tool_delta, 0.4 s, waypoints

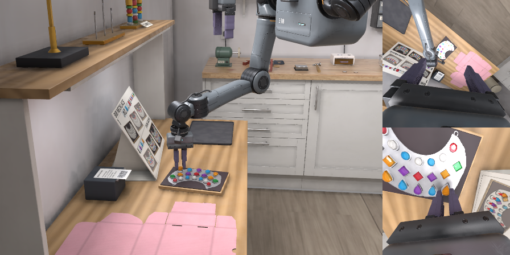R -48 662 1504, 0 100 0, -99 0 -15, 17. L 105 169 1472, 0 100 0, 30 0 -95, 94. Base. Camera 709, 0 32 95, 100 1 0

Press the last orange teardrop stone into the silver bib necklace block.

R500500510500500501483 B500500500
